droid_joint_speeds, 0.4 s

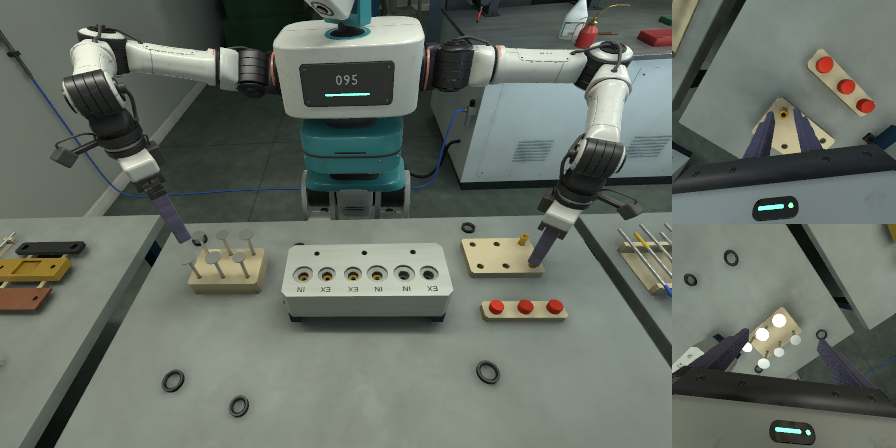R joints 135 64 -125 105 -71 92 -100, 419 -356 227, 0 0 -100, -71 -71 0, 128. L joints 98 88 -108 113 -94 81 -104, 357 442 67, 0 0 -100, 78 -63 0, 35. Torso joints 351. Base. Camera 861 58 664, -70 -11 -71, -9 99 -7

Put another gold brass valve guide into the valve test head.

[0.00, 0.00, 0.00, 0.00, 0.00, 0.00, 0.00, 0.00, -0.03, 0.00, -0.02, 0.00, -0.02, -0.05, 0.00, 0.72, 0.000, 0.000, 0.000, 0.000]
